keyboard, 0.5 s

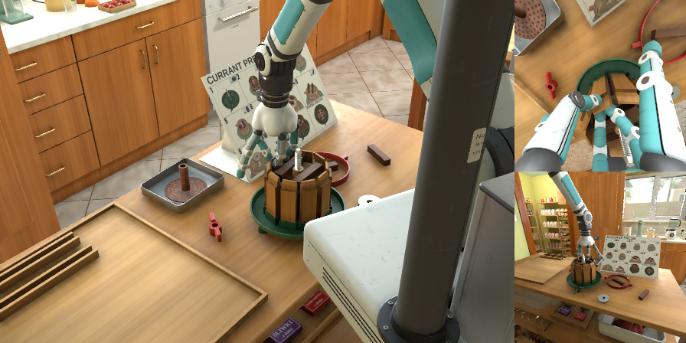R 19 694 1075, -2 100 2, 81 3 -59, 5, tips 0 -10 146, 95 -31 143, 6 8 146, -6 8 146, -89 -29 145. Base. Camera 847, -2 56 83, 100 3 0

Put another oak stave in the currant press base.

> r2 z2 thumb 0 -16 9 index -4 2 4 middle 9 12 8 ring -7 12 7
